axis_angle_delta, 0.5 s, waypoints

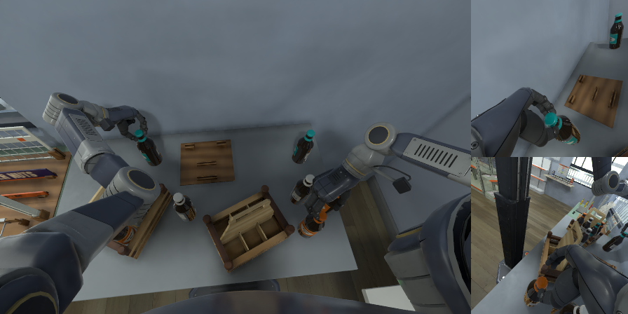R 262 -275 229, -31 -5 -95, -18 98 1, 48, tips 15 15 124, 24 78 125, 6 78 125, -10 41 66, -21 39 59. L 585 270 219, -10 -14 -99, -82 58 0, 19, tips 14 -27 124, 24 -60 125, 6 -61 126, -10 -41 57, -21 -41 52. Base. Head -6 60. Camera 101 -7 855, 49 -5 -87, -10 -99 0

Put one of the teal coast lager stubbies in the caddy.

right position: 0.0 0.0 -0.1; gripper: 4.9; thumb: 0.0 0.0 0.0; index: 0.0 0.0 0.0; middle: 0.0 0.0 0.0; ring: 0.0 0.0 0.0; little: 0.0 0.0 0.0
left position: -2.2 -4.5 2.3; rotation: -0.07 0.19 -0.98 2.8; gripper: 0.4; thumb: 0.3 -2.6 -0.9; index: -0.2 1.2 -0.4; middle: -0.1 1.3 -0.6; ring: -0.1 -0.2 -0.1; little: 0.0 0.0 0.0
base: 0.0 0.0 0.0
head: -0.1 0.0
